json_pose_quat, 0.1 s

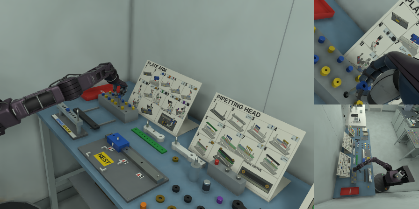R 670 -186 127, 0 0 -100, 100 5 0, 12, tips 13 27 104, 20 52 105, 6 51 104, -8 35 50, -18 34 45. Base. Camera -198 -1293 800, 65 61 -45, 71 -70 7
{"arm": {"position": [0.670, -0.186, 0.127], "rotation": [0.000, 0.689, 0.725, 0.002], "gripper": 0.012, "thumb": [0.013, 0.027, 0.104], "index": [0.020, 0.052, 0.105], "middle": [0.006, 0.051, 0.104], "ring": [-0.008, 0.035, 0.050], "little": [-0.018, 0.034, 0.045]}, "base": [0.000, 0.000, 0.000]}

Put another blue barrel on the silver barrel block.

{"arm": {"position": [0.671, -0.186, 0.136], "rotation": [0.000, 0.689, 0.725, 0.001], "gripper": 0.000, "thumb": [0.013, 0.031, 0.103], "index": [0.019, 0.050, 0.105], "middle": [0.006, 0.049, 0.104]}}
